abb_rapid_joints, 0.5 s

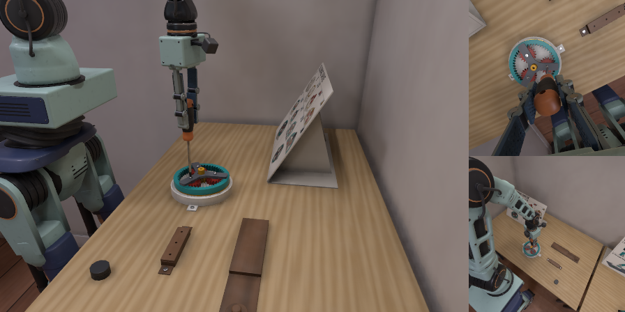R joints -18 14 -14 137 7 29 -167, 348 30 218, 0 0 -100, -24 -97 0, 31. Torso joints 450. Base. Camera 600 -701 466, -17 89 -42, 98 19 -1
MoveAbsJ [-18.5,14.2,-13.9,136.9,6.7,29.5,-167.0], vmax, fine, tool0;
g_MoveTo 31.3;
Set_torso [450.3];
Set_base [0.0,0.0,0.0];

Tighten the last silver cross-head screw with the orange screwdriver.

MoveAbsJ [-21.3,15.3,-17.2,137.2,9.2,28.4,-150.7], vmax, fine, tool0;
g_MoveTo 20.1;
Set_base [-0.1,0.1,0.0];
